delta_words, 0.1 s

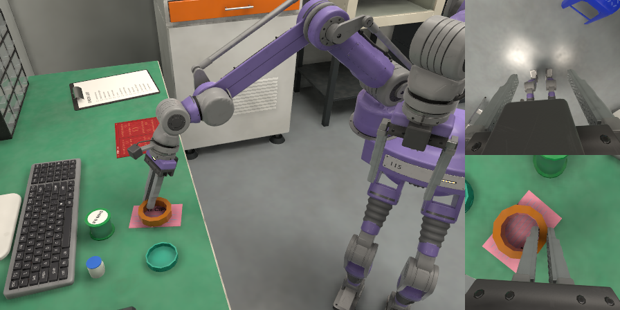R -221 690 694, -32 91 -25, -61 0 79, 12. L 278 437 478, 0 100 0, -87 0 49, 80. Camera 715, -1 62 79, 100 1 0

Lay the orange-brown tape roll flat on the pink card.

R right 0 tipaway 0 open 26
